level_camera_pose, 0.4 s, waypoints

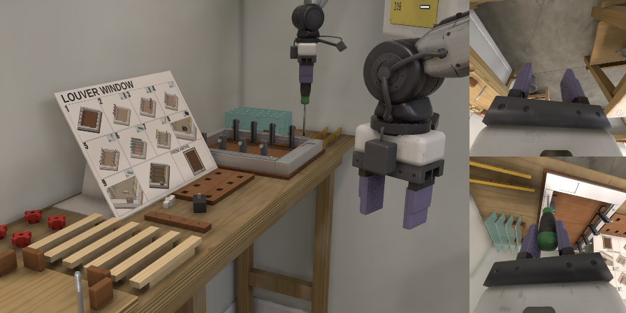R 211 224 1591, 0 100 0, -10 0 -100, 29. L 198 253 626, 0 100 -1, 66 0 -75, 52. Base. Camera 453, 0 28 96, 100 0 0
R553556648500600500490500400029 L550563407500600499566500425052 B500500500

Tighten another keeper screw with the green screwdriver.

R553557648500600500477500403000
